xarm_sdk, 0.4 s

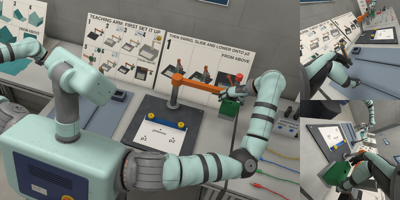R 539 -429 1026, 36 0 -93, -4 100 -2, 72, tips 12 -3 105, 18 83 106, 4 79 106. L 466 277 946, -26 -33 -91, -78 62 0, 44, tips 13 -11 104, 18 -68 106, 3 -68 105. Base. Camera -292 -337 1753, 69 20 -70, 34 -94 6
right.set_servo_cartesian([539.1, -429.5, 1025.6, -179.1, 20.8, -177.3])
right.set_gripper_position(755)
right.move_thumb(12.1, -3.1, 105.2)
right.move_index(17.6, 83.5, 105.7)
right.move_middle(4.1, 78.8, 106.0)
left.set_servo_cartesian([466.0, 277.0, 946.5, -179.9, -25.0, -128.6])
left.set_gripper_position(467)
left.move_thumb(12.8, -11.0, 104.3)
left.move_index(18.1, -67.9, 105.5)
left.move_middle(3.0, -68.0, 104.8)
base.move(0.0, 0.0, 0.0)

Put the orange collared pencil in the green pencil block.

right.set_servo_cartesian([509.5, -377.0, 1057.7, -179.1, 20.5, -178.1])
right.set_gripper_position(691)
right.move_thumb(12.9, 0.7, 105.3)
right.move_index(17.6, 80.1, 106.0)
right.move_middle(3.6, 78.5, 105.0)
left.set_servo_cartesian([465.6, 277.2, 946.7, -179.8, -25.1, -128.7])
left.set_gripper_position(470)
left.move_thumb(13.0, -10.6, 104.5)
left.move_index(18.1, -68.4, 105.6)
left.move_middle(3.1, -68.9, 105.0)
